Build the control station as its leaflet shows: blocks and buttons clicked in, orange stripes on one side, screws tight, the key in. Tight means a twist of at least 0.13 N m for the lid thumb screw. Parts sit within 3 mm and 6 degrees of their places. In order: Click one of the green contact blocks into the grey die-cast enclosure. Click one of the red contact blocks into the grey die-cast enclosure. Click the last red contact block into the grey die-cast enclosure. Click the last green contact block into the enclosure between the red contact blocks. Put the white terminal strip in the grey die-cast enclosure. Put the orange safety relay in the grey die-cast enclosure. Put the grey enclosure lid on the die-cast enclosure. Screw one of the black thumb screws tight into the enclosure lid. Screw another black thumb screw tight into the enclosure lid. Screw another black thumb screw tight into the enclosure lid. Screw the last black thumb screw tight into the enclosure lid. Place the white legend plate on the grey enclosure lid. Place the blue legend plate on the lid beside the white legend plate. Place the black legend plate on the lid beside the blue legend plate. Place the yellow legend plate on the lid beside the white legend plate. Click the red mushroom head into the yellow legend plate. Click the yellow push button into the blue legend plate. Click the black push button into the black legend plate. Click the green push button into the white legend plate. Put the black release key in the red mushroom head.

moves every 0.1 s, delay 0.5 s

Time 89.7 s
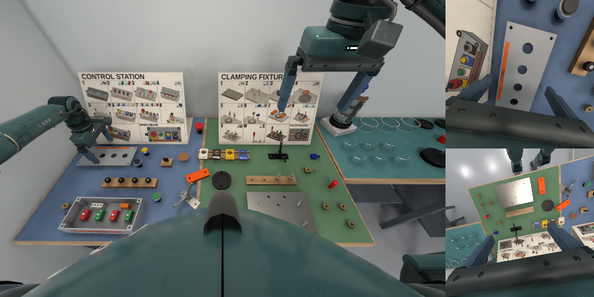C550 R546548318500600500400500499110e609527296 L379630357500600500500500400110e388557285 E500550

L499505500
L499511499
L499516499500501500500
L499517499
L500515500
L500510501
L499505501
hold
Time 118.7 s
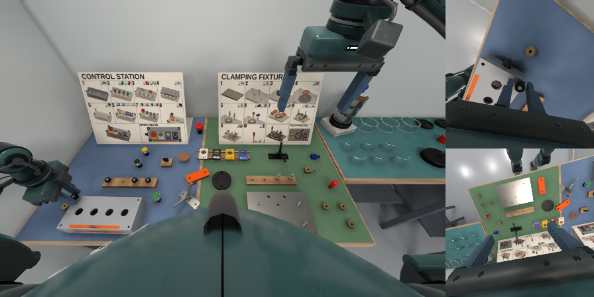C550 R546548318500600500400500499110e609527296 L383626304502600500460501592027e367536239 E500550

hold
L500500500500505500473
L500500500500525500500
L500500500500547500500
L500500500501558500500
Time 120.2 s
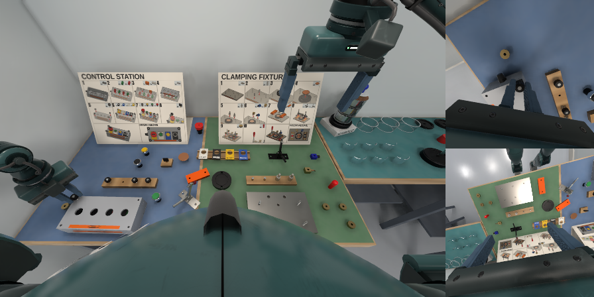C550 R546548318500600500400500499110e609527296 L383626304500600499569500572018e367536239 E500550

L500500499501560500500
L499501499501560500500
L499501499500559500500
L499501499500559500500
L499501499501561500500
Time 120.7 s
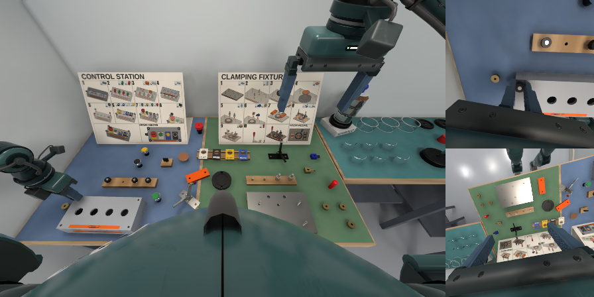C550 R546548318500600500400500499110e609527296 L383626304500600500595500470018e367536239 E500550

L498501500501560500500
L499501500501560501500
L499501500501560501500
L499501501501561500500
L499501501501560500500
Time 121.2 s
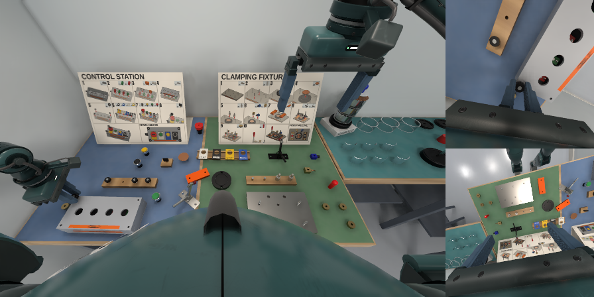C550 R546548318500600500400500499110e609527296 L382626304501600501514501401018e367536239 E500550

L499501501501555500500
L499501501501535500500
L500501502501513500500
hold
hold
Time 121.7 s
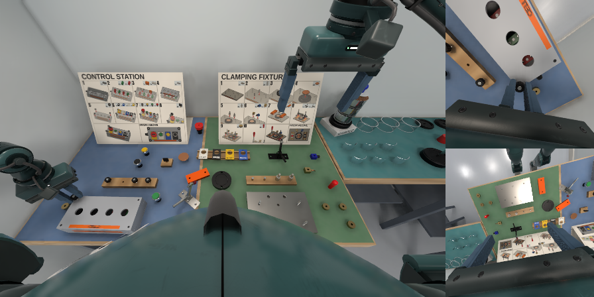C550 R546548318500600500400500499110e609527296 L382626305502600500417501445018e367536240 E500550

L500500500500500500500
hold
hold
hold
L500500501501474500515
L499500501500449500509
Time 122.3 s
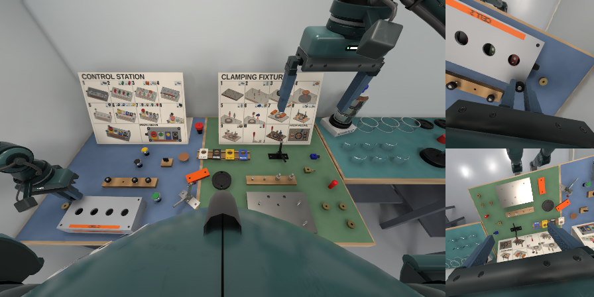C550 R546548318500600500400500499110e609527296 L382626305501600500401501485018e367536240 E500550

L499501501500440500500
L500501501500440500500
L501500501500440499500
L501500500499440499500
L500500500499440500500
L500500500499440500500
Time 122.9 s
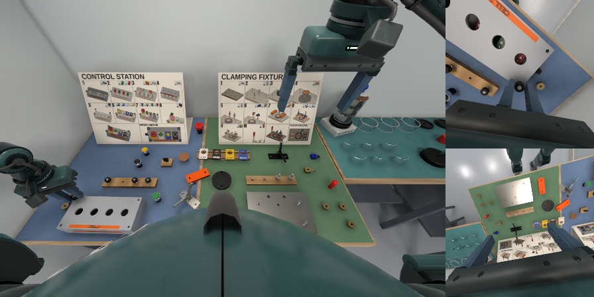C550 R546548318500600500400500499110e609527296 L382626305501600501413501450027e367536239 E500550

L500500500500440500500
L500500500500441500500
L500500499500440500500
L500500499499439500500
L500500500499440500500
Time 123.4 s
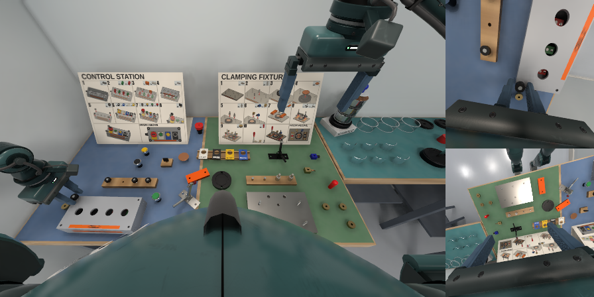C550 R546548318500600500400500499110e609527296 L382626305501600501507501400027e367536240 E500550

L500501501500440499500
L500501500500441500500
L500500500499440500500
L500500500499440500500
L500500500499440500500
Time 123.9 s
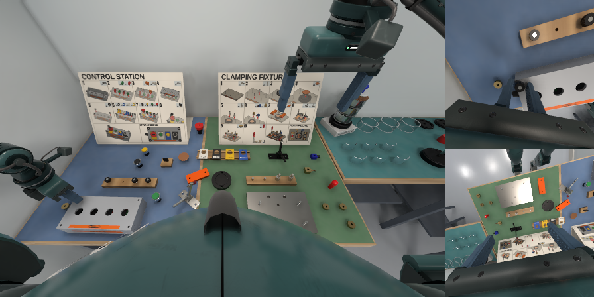C550 R546548318500600500400500499110e609527296 L382626304500600500593500463027e367536239 E500550

L500500500500440500500
L500500500500440500500
L500500500499440499500
L501500501499440499500
L501500501499440500500
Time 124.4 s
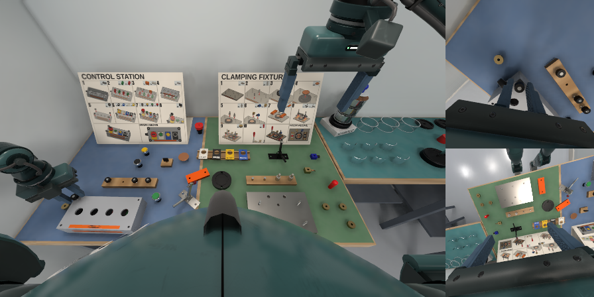C550 R546548318500600500400500499110e609527296 L383626304501600500574500568027e367536240 E500550

L500499500500445500500
L499499500500464500500
hold
hold
hold
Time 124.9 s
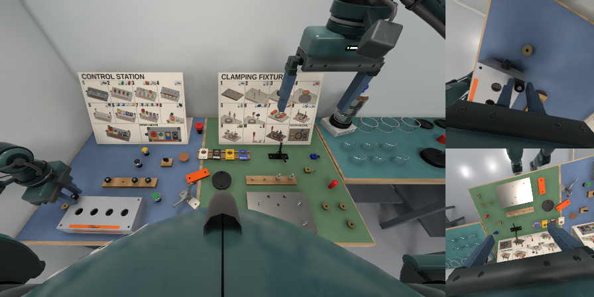C550 R546548318500600500400500499110e609527296 L383626305502600500471501596027e367536240 E500550

L500501500500525500473
L500501500500550500500
L500500500501560500500
L499500501501560500500
L499500501501559501500
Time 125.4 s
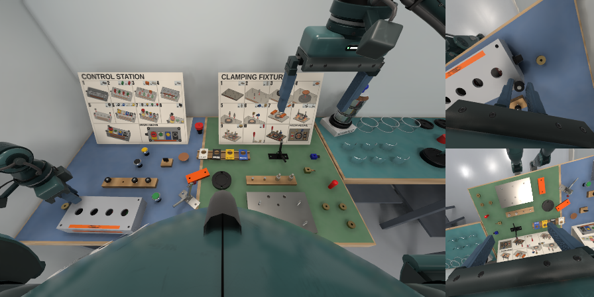C550 R546548318500600500400500499110e609527296 L383626305501600500426501567027e367536240 E500550

L499500501502560501500
L499500501502560500500
L499500501501561500500
L499500501501560500500
L499500501502560500500
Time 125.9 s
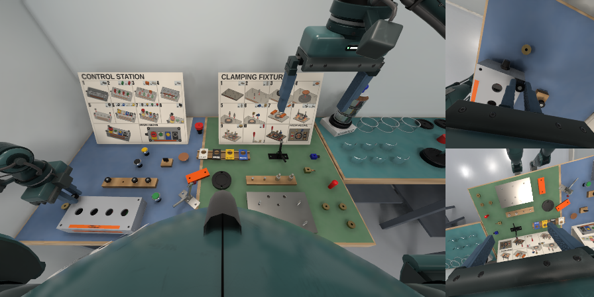C550 R546548318500600500400500499110e609527296 L383626305502600499497501600018e367536240 E500550

L499500501502561500500
L499500501501560500500
L500500501501560500500
L500500501501560500500
L500500501501559500500
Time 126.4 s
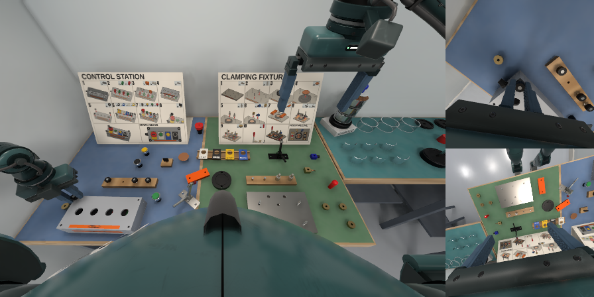C550 R546548318500600500400500499110e609527296 L383626304500600499589500546018e367536240 E500550

L500500501501559500500
L500500501501560500500
L500500501501561500500
L501500501501561500500
L501500501501560500500
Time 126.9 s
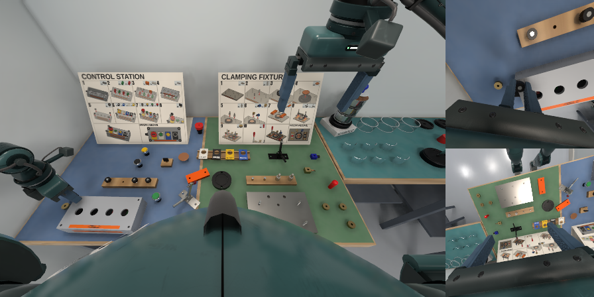C550 R546548318500600500400500499110e609527296 L382626304500600500586500449018e367536240 E500550

L501501500501559499500
L501500500501560499500
L500500500501561500500
L500500500501557500500
L500500500501536500500
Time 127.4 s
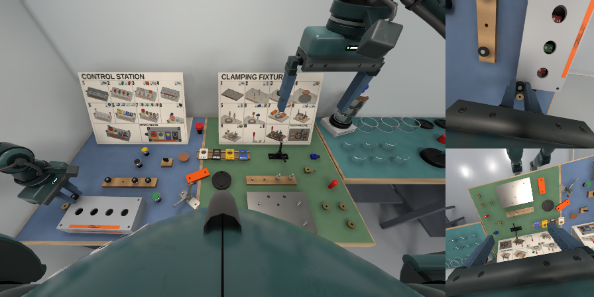C550 R546548318500600500400500499110e609527296 L382626304501600500480500402018e367536240 E500550

hold
hold
hold
L500500499500475499515
L500500499500450499509
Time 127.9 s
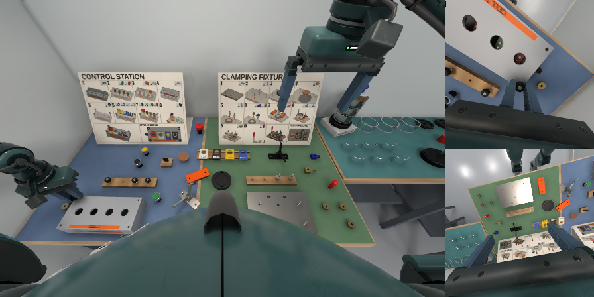C550 R546548318500600500400500499110e609527296 L382626305501600500404501473018e367536240 E500550

L500500499499440500500
L500500500499441500500
L500500501500440500500
L500500500500440500500
L500500500500440499500
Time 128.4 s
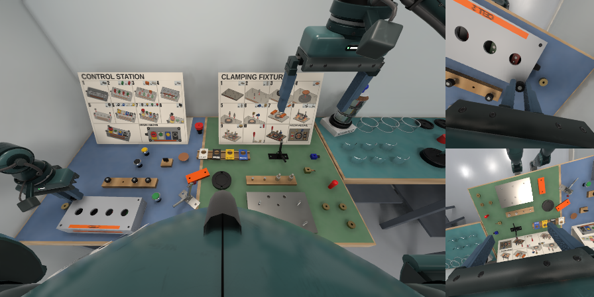C550 R546548318500600500400500499110e609527296 L382626305501600501404501471018e367536240 E500550

L500500500500441499500
L499501500499441500500
L500501500499440500500
L500500501499439500500
L500499500500440500500
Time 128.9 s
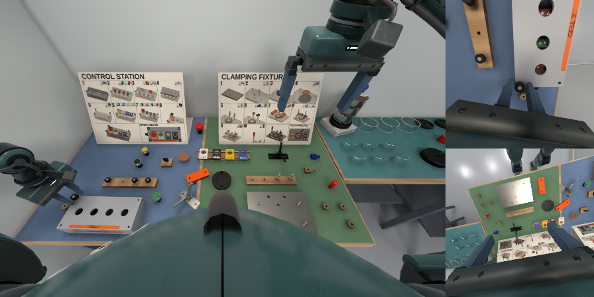C550 R546548318500600500400500499110e609527296 L382626304501600501485501401027e367536240 E500550

L500500500500441500500
L500500499499441500500
L500500500499440499500
L500500500500440500500
L500500500500440500500
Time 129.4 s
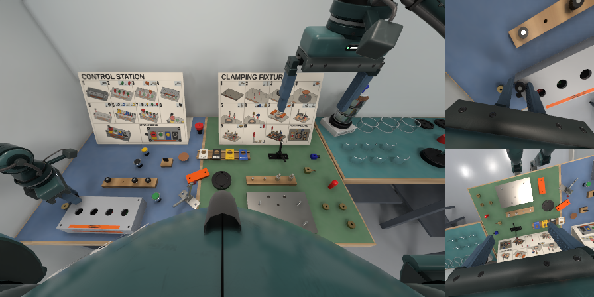C550 R546548318500600500400500499110e609527296 L382627304500600500582500443027e367536240 E500550

L500500500499441500500
L500500500499440500500
L500500501500440500500
L500500500500440500500
L500500499499440499500
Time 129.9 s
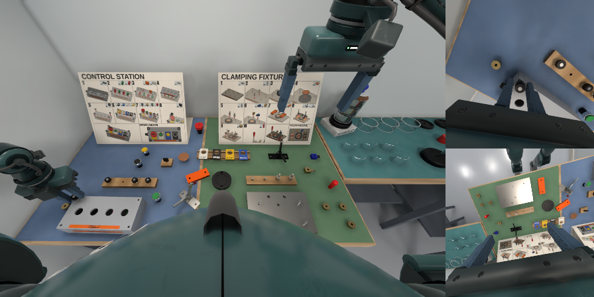C550 R546548318500600500400500499110e609527296 L383626304501600500587499549027e367536240 E500550

L500500499499440499500
L500500500499444500500
L500500500500464500500
hold
L500500500500498500500
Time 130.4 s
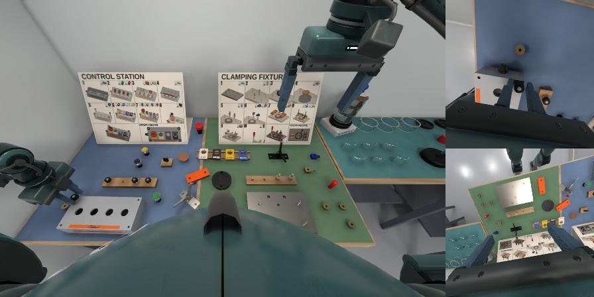C550 R546548318500600500400500499110e609527296 L383627305501600500495500600027e367536240 E500550

hold
hold
L500500500500525500473
L501500500500550500500
L501500500501559500500
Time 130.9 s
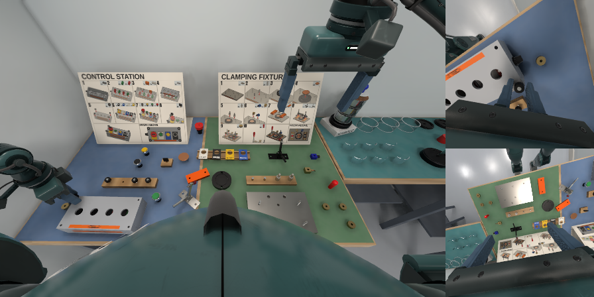C550 R546548318500600500400500499110e609527296 L382626305501600500427501568027e367535240 E500550

L501500501501560500500
L500500500501561500500
L500500500501560500500
L500500500501560501500
L500500500501560501500
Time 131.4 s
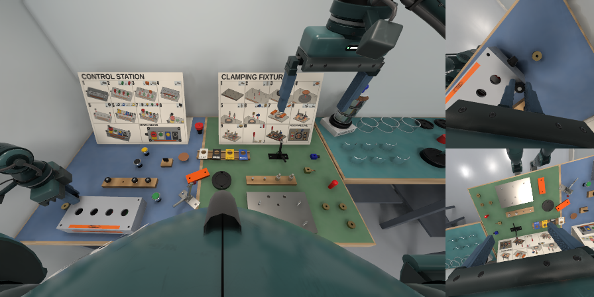C550 R546548318500600500400500499110e609527296 L383627305501600500455501589019e367536240 E500550

L500500500501559500500
L500500500501560500500
L500500500501561500500
L500500500501560500500
L500500500501560500500
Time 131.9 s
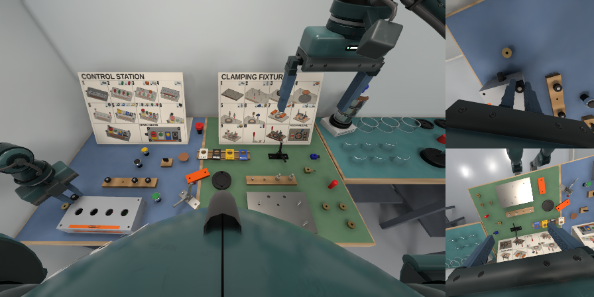C550 R546548318500600500400500499110e609527296 L383627304501600499561500579018e367536240 E500550

L500500500501560500500
L499500500501560500500
L499500500501560500500
L499500500501560500500
L499500500501560500500
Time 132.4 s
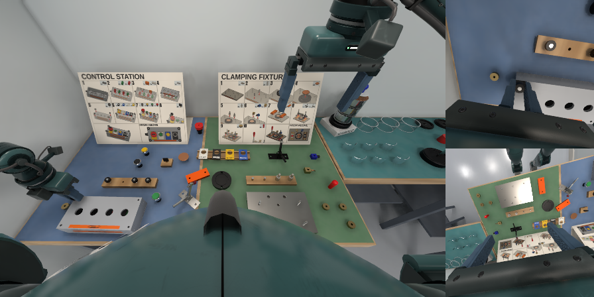C550 R546548318500600500400500499110e609527296 L383627304500600500598500480018e367537240 E500550

L499500500501559500500
L499500501501560500500
L499500501501561500500
L499500501501560500500
L499500501502559500500
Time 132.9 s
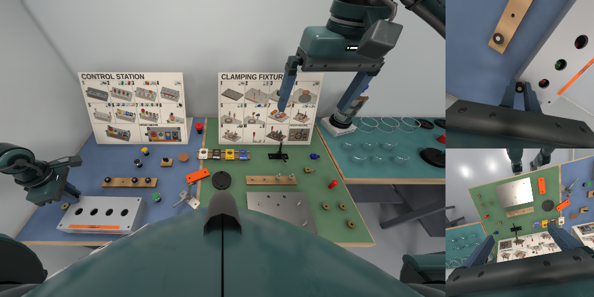C550 R546548318500600500400500499110e609527296 L382627304501600501524500403018e367536240 E500550

L499500501502556500500
L499500501501535500500
L500500501501513500500
hold
hold
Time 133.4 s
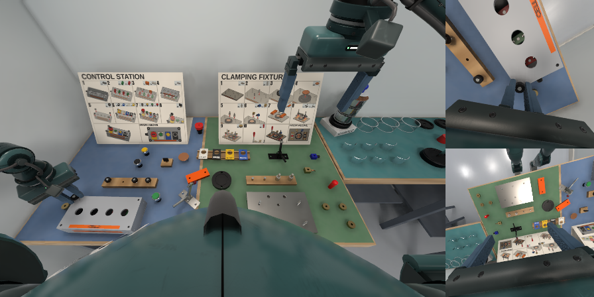C550 R546548318500600500400500499110e609527296 L382627305501600500431501428018e367537240 E500550

L500500501500475500514
L499500501500450500509
L499500501500440500500
L500500500500440499500
L501500500500440499500
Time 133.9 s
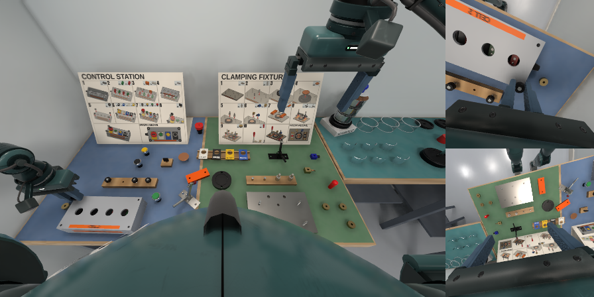C550 R546548318500600500400500499110e609527296 L382627305501600500401501485018e367536240 E500550

L500500499499440500500
L500500499499440500500
L500500500499440500500
L500501500500441499500
L500501500500441500500
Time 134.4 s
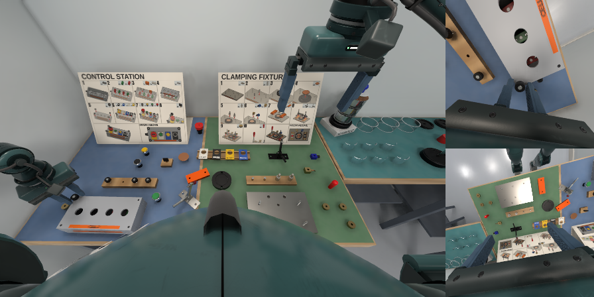C550 R546548318500600500400500499110e609527296 L382627305501600501443502418027e367536240 E500550

L499500499499440500500
L500500500499440500500
L500500501500440500500
L500500501500440500500
L500500499499440500500
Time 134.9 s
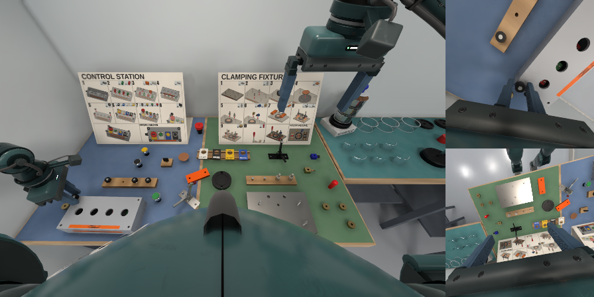C550 R546548318500600500400500499110e609527296 L382627304501600501549500413027e367536240 E500550

L500500499499440499500
L500500500500440500500
L500500500500440500500
L500500499499440500500
L500500499499440500500
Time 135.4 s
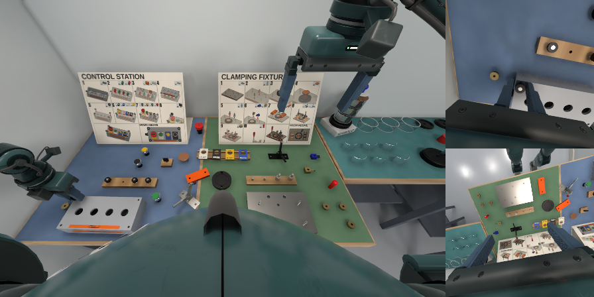C550 R546548318500600500400500499110e609527296 L382627304500600500600500507027e367536240 E500550

L500500500499440500500
L500500500500441499500
L501500501500441499500
L501500501499444500500
L500500501499465500500
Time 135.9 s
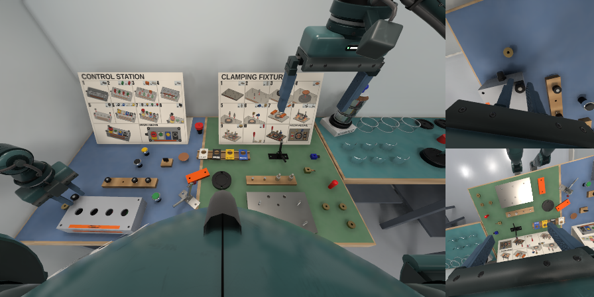C550 R546548318500600500400500499110e609527296 L383627304501600500537500593027e367536240 E500550

L499500500500487500500
hold
hold
L501500500500523500473
L500500500500546500500
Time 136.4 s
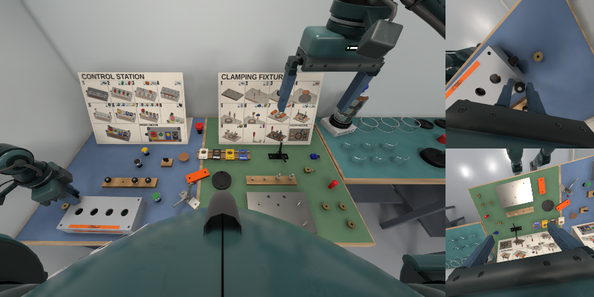C550 R546548318500600500400500499110e609527296 L383627305501600500435501576027e367536240 E500550

L500500500500555500500
L500500501501555500500
L500500501501555500500
L500501501501556500500
L500501500501555500500
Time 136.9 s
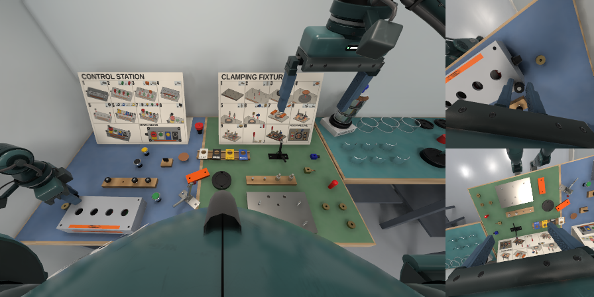C550 R546548318500600500400500499110e609527296 L383627305501600500436501577027e367536240 E500550

L500501500502555500500
L500501500502555500500
L500501500501556500500
L500501500501555500500
L500502500501555500500
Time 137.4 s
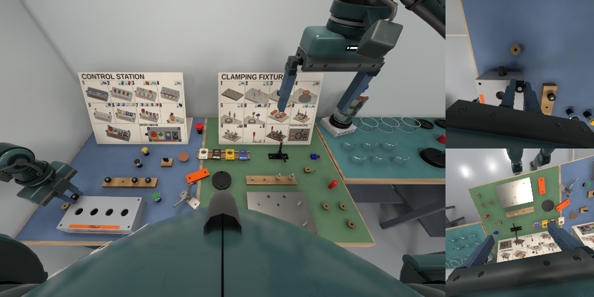C550 R546548318500600500400500499110e609527296 L383627304501600499523501597018e367537240 E500550

L499502500501556500500
L499501500501556500500
L499501500501555500500
L499501500501555500500
L499501500501556500500
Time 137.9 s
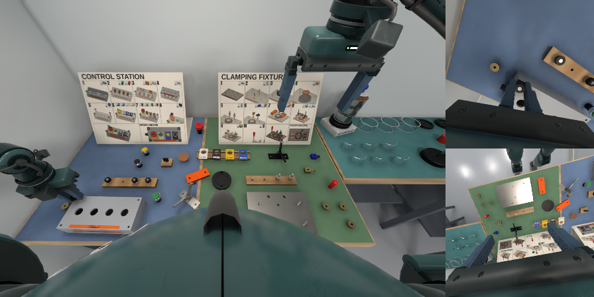C550 R546548318500600500400500499110e609527296 L383627304500600500598500520018e367536240 E500550

L499501500501555501500
L499501500501555501500
L499501500501554501500
L499501500501546500500
L499501500501538500500
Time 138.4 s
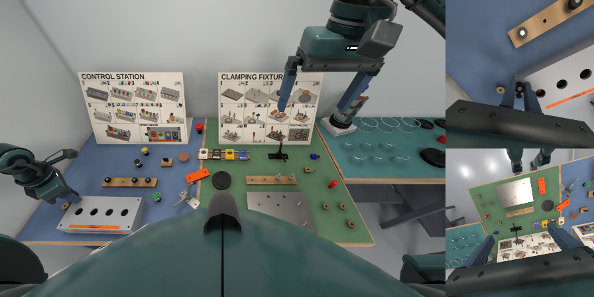C550 R546548318500600500400500499110e609527296 L382627304501600501567500426018e367536240 E500550

L499501500501534500500
L499501500501533500500
L499501500501533500500
L499501500501533500500
L499500500501533500500
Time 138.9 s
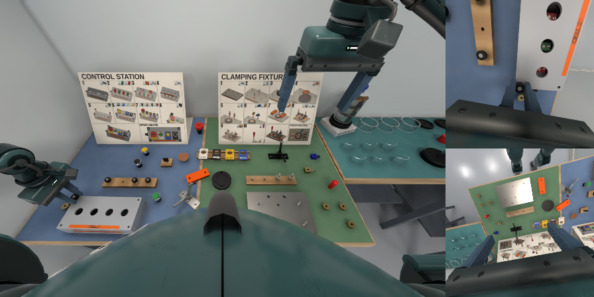C550 R546548318500600500400500499110e609527296 L382627304501600501477501403018e367536240 E500550

L499500500501533500500
L499500500501533500500
L499500500501531500500
L499500501501520500500
hold
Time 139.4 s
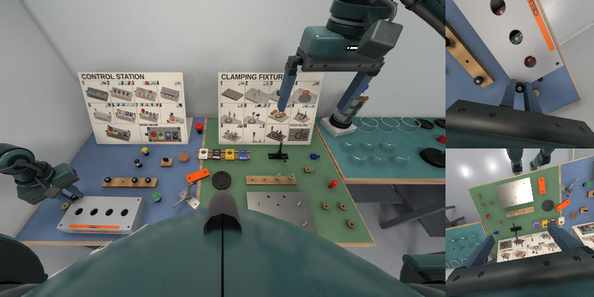C550 R546548318500600500400500499110e609527296 L382627305502600500424502435018e367536240 E500550

hold
hold
L499500500500479500514
L499500500500458500509
L500500500500450500500
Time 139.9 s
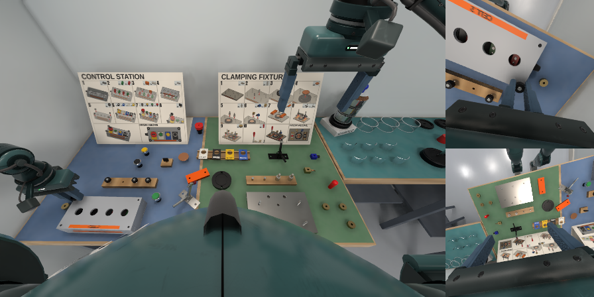C550 R546548318500600500400500499110e609527296 L382627305502600500401502483018e367536240 E500550

L501500500499449500500
L501500500499450500500
L500500500500450500500
L500500501500450500500
L500500501500449499500
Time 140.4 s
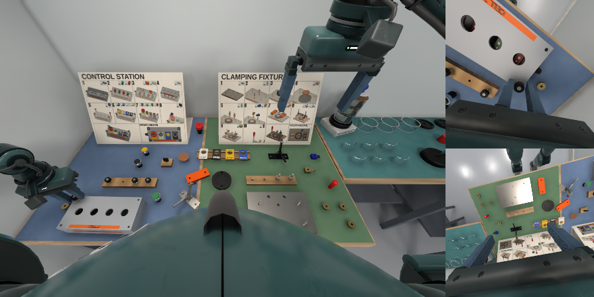C550 R546548318500600500400500499110e609527296 L382627305502600501410502456027e367536240 E500550

L501500501500449499500
L500500499499449500500
L500500499499449500500
L500500500500453500500
L500500500500470500500
